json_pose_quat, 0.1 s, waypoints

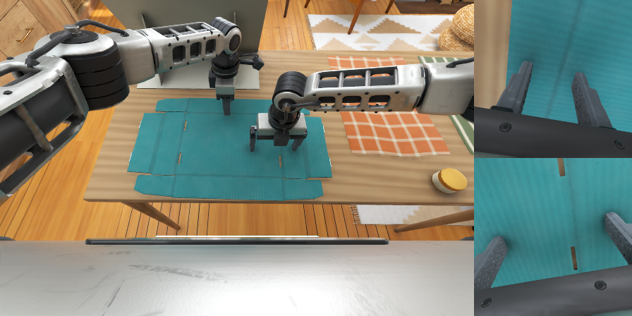R 397 -104 15, 0 0 -100, 1 -100 0, 110. L 536 29 31, -4 0 -100, -100 3 4, 45. Base. Head 0 63. Camera 101 0 522, 46 0 -89, 0 -100 0
{"right": {"position": [0.397, -0.104, 0.015], "rotation": [0.000, -1.000, -0.007, -0.002], "gripper": 0.110}, "left": {"position": [0.536, 0.029, 0.031], "rotation": [0.015, 0.697, -0.716, -0.016], "gripper": 0.045}, "base": [0.000, 0.000, 0.000], "head": [0.000, 1.100]}

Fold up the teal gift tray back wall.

{"right": {"position": [0.396, -0.105, 0.005], "rotation": [0.000, -1.000, 0.000, 0.000]}, "left": {"position": [0.538, 0.030, 0.029], "rotation": [0.015, 0.697, -0.716, -0.015], "gripper": 0.055}, "head": [0.002, 1.099]}
